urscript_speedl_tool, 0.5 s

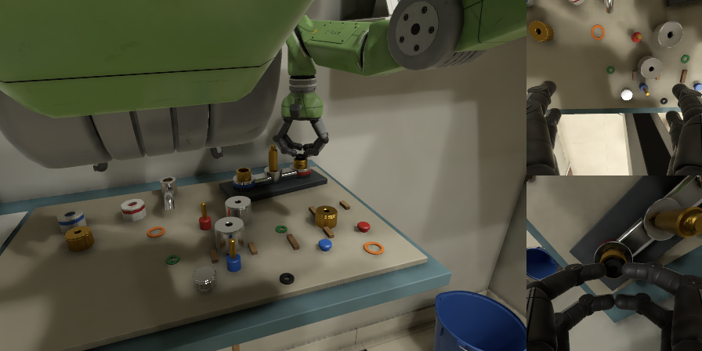R 84 264 711, 0 100 0, -96 0 27, 15, tips 19 -15 131, 18 16 131, -18 8 128, -18 -8 128. L -145 141 411, 0 100 0, 97 0 24, 126, tips 18 74 147, 18 -74 147, -18 -74 147, -18 74 147. Base. Camera 336, -1 41 91, 100 3 0

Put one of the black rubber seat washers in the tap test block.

speedl(in_tool([-0.002, 0.002, 0.011, 0.00, 0.00, 0.00]), a=5) # right
rq_move(255) # right
set_thumb([0.000, -0.002, 0.002]) # right
set_index([0.000, 0.000, 0.000]) # right
set_middle([0.000, 0.000, 0.000]) # right
set_ring([0.000, -0.003, 0.000]) # right
speedl(in_tool([0.000, 0.000, 0.000, 0.00, 0.00, 0.00]), a=5) # left
rq_move(0) # left
set_thumb([0.000, 0.000, 0.000]) # left
set_index([0.000, 0.000, 0.000]) # left
set_middle([0.000, 0.000, 0.000]) # left
set_ring([0.000, 0.000, 0.000]) # left
set_base([0.000, 0.000, 0.000])
